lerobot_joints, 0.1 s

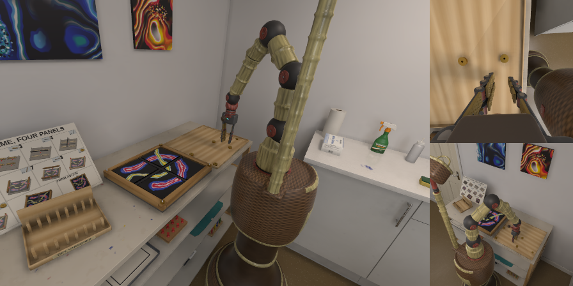R joints 33 2 37 111 2 30 57, 389 -223 948, 0 2 -100, -100 2 0, 33. Torso joints 265. Base. Camera -106 883 1515, 41 -79 -45, -86 -51 10
{"j1.pos": 32.5, "j2.pos": 2.1, "j3.pos": 37.4, "j4.pos": 111.0, "j5.pos": 1.7, "j6.pos": 30.0, "j7.pos": 57.1, "grip.pos": 25, "t1.pos": 264.9, "forward.pos": 0.0, "left.pos": 0.0, "turn_left.pos": 0.0}

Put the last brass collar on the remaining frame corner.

{"j1.pos": 38.1, "j2.pos": 6.2, "j3.pos": 36.1, "j4.pos": 105.9, "j5.pos": 0.2, "j6.pos": 31.9, "j7.pos": 52.7, "grip.pos": 25, "t1.pos": 264.8, "forward.pos": 0.0, "left.pos": -0.1, "turn_left.pos": 0.0}
